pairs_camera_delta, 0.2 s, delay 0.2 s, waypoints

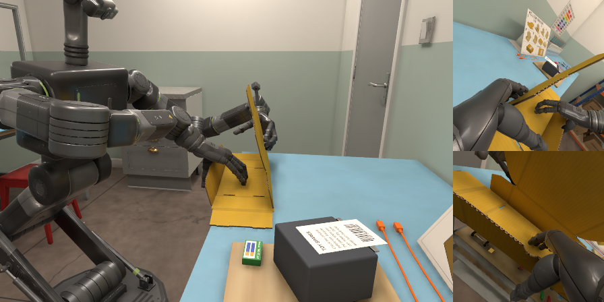R -10 88 918, 14 93 34, 99 -14 -3, 96, tips 15 -10 124, 21 101 125, 5 107 124, -12 105 122, -28 103 103. L 81 -47 1014, -61 54 -58, -78 -26 57, 96, tips 16 12 123, 21 -105 125, 3 -106 126, -12 -105 122, -27 -101 104. Base. Camera 356, 0 -96 -29

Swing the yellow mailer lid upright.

R: position x=+0 y=+4 z=+2 rotation rx=+0.2 ry=-4.2 rz=+12.5 grip=-11 thumb thumb_x=+0 thumb_y=+9 thumb_z=+2 index index_x=+0 index_y=-8 index_z=+1 middle middle_x=-1 middle_y=-6 middle_z=+2 ring ring_x=+0 ring_y=-10 ring_z=+0 little little_x=+0 little_y=-7 little_z=+4 | L: position x=+61 y=-10 z=+3 rotation rx=-2.2 ry=-5.0 rz=+17.2 grip=-1 thumb thumb_x=+0 thumb_y=+0 thumb_z=+0 index index_x=+0 index_y=-2 index_z=+0 middle middle_x=+0 middle_y=+0 middle_z=+0 ring ring_x=+0 ring_y=-1 ring_z=+0 little little_x=-1 little_y=-3 little_z=-2 | base forward=+0 left=+1 turn_left=+0.0
